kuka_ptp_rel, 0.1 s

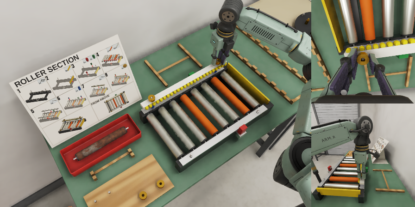R joints 62 104 -75 90 105 -105 -138, 731 -132 990, 0 0 -100, 16 99 0, 26. Torso joints 618. Base. Camera 236 486 1815, 46 -29 -84, -55 -84 -2

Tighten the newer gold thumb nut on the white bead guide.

PTP_REL {A1 0.23, A2 1.03, A3 -0.95, A4 -0.04, A5 0.96, A6 0.98, A7 10.56}
GRIP(15.9)
